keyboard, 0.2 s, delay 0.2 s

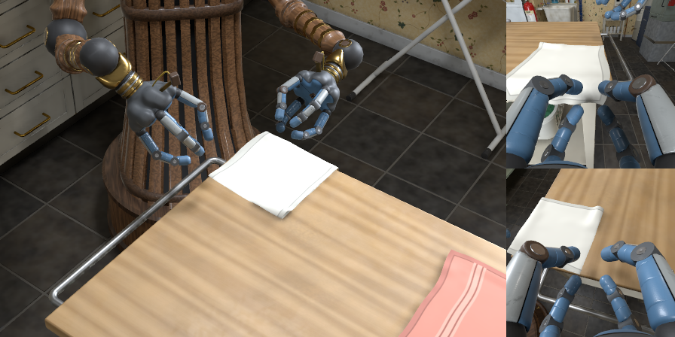R -99 1197 1427, 72 65 -25, -67 56 -48, 50, tips 0 -35 179, 35 0 179, 0 35 179, -35 0 179. L 121 1299 1642, -56 20 -80, -66 -69 29, 40, tips 0 30 179, 30 0 179, 0 -30 179, -30 0 179. Camera 2167, 2 66 75, 100 -2 0

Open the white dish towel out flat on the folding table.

R> d39 f6 w3 q2 j2 x1
